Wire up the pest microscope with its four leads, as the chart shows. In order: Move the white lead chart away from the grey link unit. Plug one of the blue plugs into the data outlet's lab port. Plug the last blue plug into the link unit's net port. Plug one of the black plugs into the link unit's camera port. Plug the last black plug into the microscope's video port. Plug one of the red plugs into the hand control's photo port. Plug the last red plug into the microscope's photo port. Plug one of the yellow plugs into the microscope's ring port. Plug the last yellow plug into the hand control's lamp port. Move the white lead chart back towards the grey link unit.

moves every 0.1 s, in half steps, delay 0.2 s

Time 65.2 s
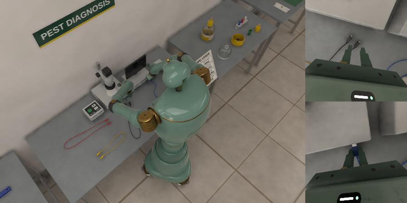C558 R495951590482597517573501569015e558853566 L450938529492600506573501568026e439853461

L500500500
hold
hold
R492500506
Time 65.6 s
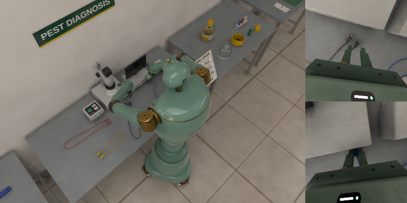C558 R494951590482597517573501569015e558853565 L450938529492600506573501568026e439853461

R496500502e498494501
R499500498e499492503
R500500496
R500500496
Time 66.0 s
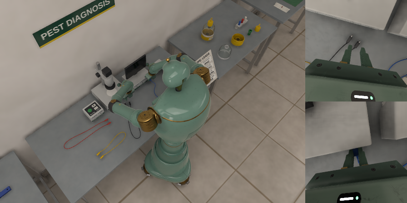C558 R494951590482597517573501569015e558853566 L450938529492600506573501568026e439853461

hold
hold
R500500496500500500516
hold
hold
